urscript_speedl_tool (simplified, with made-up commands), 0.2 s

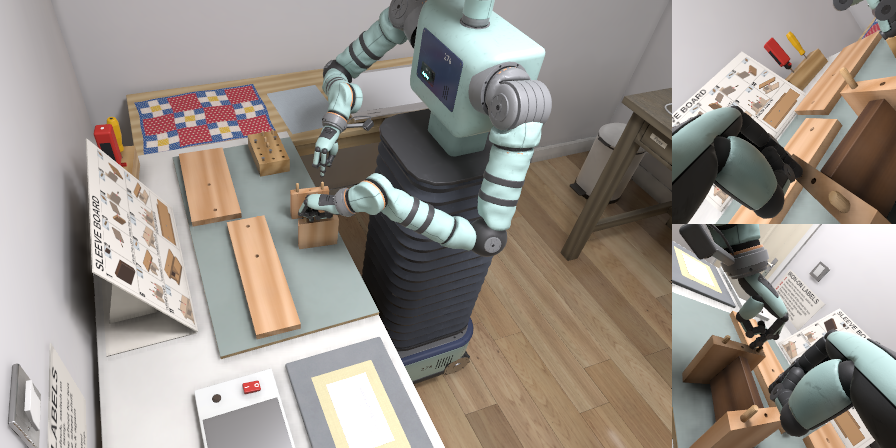R 8 852 1045, -9 94 -33, -48 -33 -81, 0, tips 20 39 68, 14 43 105, 5 36 63. L -22 896 918, -31 94 14, 94 33 -12, 0, tips 17 -37 68, 16 -33 101, 5 -37 63. Base. Camera 1867, 3 70 71, 100 -5 0

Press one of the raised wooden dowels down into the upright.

right: speedl(in_tool([-0.002, -0.012, 0.032, 0.00, 0.00, 0.00]), a=5)
right: rq_move(255)
right: set_thumb([-0.003, -0.006, -0.001])
right: set_index([0.005, -0.016, -0.002])
right: set_middle([0.000, 0.000, 0.000])
left: speedl(in_tool([0.000, 0.000, 0.000, 0.00, 0.00, 0.00]), a=5)
left: rq_move(255)
left: set_thumb([0.000, 0.000, 0.000])
left: set_index([0.000, 0.000, 0.000])
left: set_middle([0.000, 0.000, 0.000])
set_base([0.000, 0.000, 0.00])
